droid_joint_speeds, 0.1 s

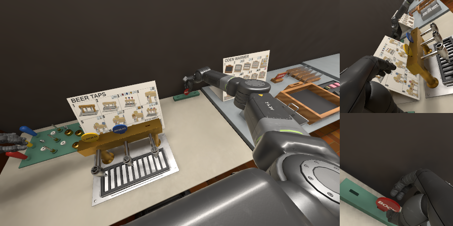R joints 77 40 -91 44 84 -35 8, 681 -397 82, 6 0 -100, 100 0 6, 26, tips 15 26 124, 23 67 125, 7 67 125, -10 40 66, -21 39 60. L joints 78 97 -78 99 147 -71 -78, 346 398 273, 12 -32 -94, -32 88 -34, 96, tips 15 12 123, 21 -106 124, 4 -106 125, -13 -107 122, -28 -104 102. Torso joints 318. Base. Head -20 49. Camera 76 -26 625, 60 -23 -77, -34 -94 1

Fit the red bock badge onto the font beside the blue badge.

[-0.07, -0.04, 0.03, -0.09, 0.04, 0.05, -0.08, 0.73, 0.000, 0.000, 0.000, 0.000, 0.000, 0.000, 0.000, 0.000, 0.000, 0.000, 0.000, 0.000, 0.000, 0.000, 0.000, 0.00, 0.00, 0.00, 0.00, 0.00, 0.00, 0.00, 0.00, 0.000, 0.000, 0.000, 0.000, 0.000, 0.000, 0.000, 0.000, 0.000, 0.000, 0.000, 0.000, 0.000, 0.000, 0.000, 0.000, 0.000, 0.000, 0.00, 0.00, 0.00]
